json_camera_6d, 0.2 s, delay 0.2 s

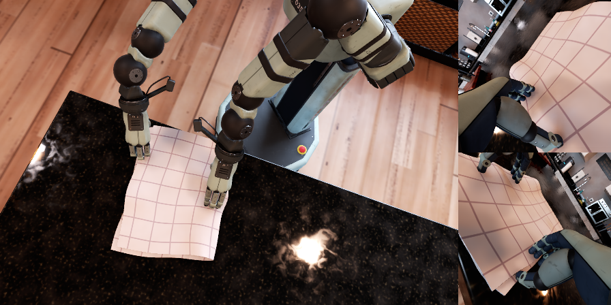R -211 -21 862, -13 36 92, 10 93 -35, 35, tips 13 17 104, 17 63 105, 4 65 105, -10 58 102. L -40 80 856, -15 32 94, 20 -92 34, 81, tips 13 6 103, 18 -89 104, 3 -90 105, -10 -90 102. Camera 1765, 13 -31 -94
{"right": {"position": [-0.211, -0.021, 0.862], "rotation": [0.987, -0.047, 0.153, 0.099, 0.930, -0.353], "gripper": 0.035, "thumb": [0.013, 0.017, 0.104], "index": [0.017, 0.063, 0.105], "middle": [0.004, 0.065, 0.105], "ring": [-0.010, 0.058, 0.102]}, "left": {"position": [-0.040, 0.080, 0.856], "rotation": [-0.968, -0.238, -0.077, 0.198, -0.919, 0.342], "gripper": 0.081, "thumb": [0.013, 0.006, 0.103], "index": [0.018, -0.089, 0.104], "middle": [0.003, -0.090, 0.105], "ring": [-0.010, -0.090, 0.102]}}

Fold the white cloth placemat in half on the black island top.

{"right": {"position": [-0.210, -0.028, 0.867], "rotation": [0.987, -0.048, 0.152, 0.101, 0.926, -0.364], "gripper": 0.033, "thumb": [0.013, 0.017, 0.104], "index": [0.017, 0.062, 0.105], "middle": [0.004, 0.064, 0.105], "ring": [-0.010, 0.058, 0.102]}, "left": {"position": [-0.040, 0.081, 0.863], "rotation": [-0.968, -0.239, -0.073, 0.203, -0.921, 0.332], "gripper": 0.080, "thumb": [0.012, 0.006, 0.103], "index": [0.018, -0.090, 0.104], "middle": [0.003, -0.086, 0.106], "ring": [-0.010, -0.091, 0.102]}}
